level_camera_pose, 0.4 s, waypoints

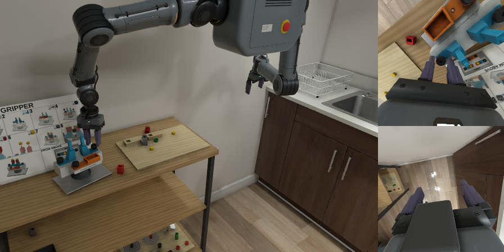R 423 611 1676, 3 95 31, 82 -21 54, 94. L -369 639 1036, 0 100 0, -99 0 10, 32. Base. Camera 775, 2 47 88, 100 -4 0
R606653669503595531582479554094 L408660509500600500401500510032 B500500500

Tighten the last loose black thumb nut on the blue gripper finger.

L408660509500600500433500426032
